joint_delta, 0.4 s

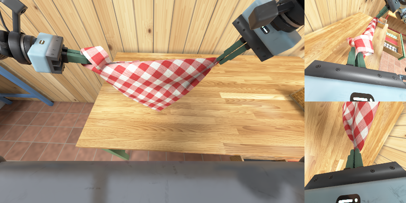R joints 121 53 -58 119 -88 97 -62, 485 -214 1072, 37 23 -90, 71 56 43, 2. L joints 110 73 -67 121 -56 41 -31, 488 180 1068, 33 -86 -39, -93 -36 0, 4. Torso joints 358. Base. Head 0 55. Camera 203 0 1248, 57 0 -82, 0 -100 0

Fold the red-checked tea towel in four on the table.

R475466450435450471459498 L468454477423464502463502 T499 B500500500
